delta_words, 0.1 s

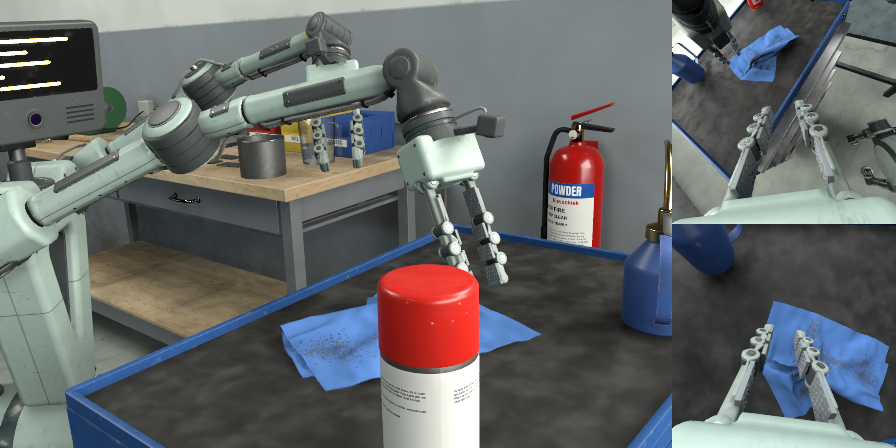R 144 272 728, 24 88 -40, -85 0 -53, 32. L -4 178 1000, 3 70 -72, -100 7 2, 35. Camera 331, -2 27 96, 100 6 0

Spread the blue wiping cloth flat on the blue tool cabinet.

R right 5 up 1 near 9 tipnear 2 tipright 1 L right 21 down 9 near 16 tipnear 4 ccw 8 tipleft 2
